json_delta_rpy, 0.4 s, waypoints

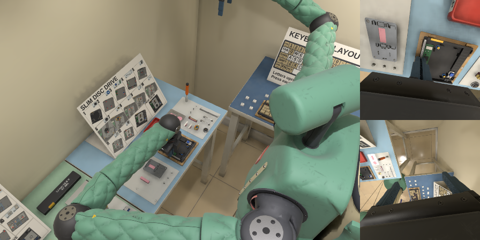R 543 -718 1226, 0 0 -100, 0 -100 0, 110. L 527 -106 832, 0 0 -100, -12 -99 0, 3. Camera 174 535 1978, 27 -57 -78, -90 -44 0

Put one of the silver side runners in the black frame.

{"right": {"position": {"x": 0.8, "y": 0.5, "z": -0.1}}, "left": {"position": {"x": -0.4, "y": -1.0, "z": -6.1}, "rotation": {"roll": -0.3, "pitch": 0.2, "yaw": 0.7}}}
